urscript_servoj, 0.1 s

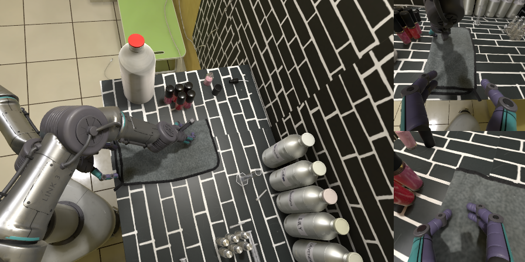R joints 94 -18 -38 78 145 -18 -7, 474 -272 818, 60 -25 -76, -35 -94 2, 21, tips 0 -16 96, 8 15 97, -8 16 97. L joints 61 -1 86 108 16 70 -24, 268 -164 898, 52 -59 -62, -75 -66 0, 60, tips 0 36 96, 8 -35 97, -8 -35 97. Torso joints 330. Camera 192 -315 1545, 38 3 -92, 51 -84 19
servoj([1.6384, -0.3062, -0.6637, 1.3623, 2.5247, -0.3174, -0.1264]) # right
rq_move(192) # right
set_thumb([0.000, -0.016, 0.096]) # right
set_index([0.008, 0.015, 0.097]) # right
set_middle([-0.008, 0.016, 0.097]) # right
servoj([1.0699, -0.0174, 1.4992, 1.8844, 0.2718, 1.2287, -0.4226]) # left
rq_move(72) # left
set_thumb([0.000, 0.036, 0.096]) # left
set_index([0.008, -0.035, 0.097]) # left
set_middle([-0.008, -0.035, 0.097]) # left
set_torso([0.330])

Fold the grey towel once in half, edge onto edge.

servoj([1.6362, -0.3022, -0.6504, 1.3383, 2.5123, -0.2957, -0.1186]) # right
rq_move(195) # right
set_index([0.008, 0.016, 0.097]) # right
servoj([1.0704, -0.0175, 1.4996, 1.8835, 0.2727, 1.2280, -0.4231]) # left
rq_move(70) # left
set_index([0.008, -0.035, 0.096]) # left
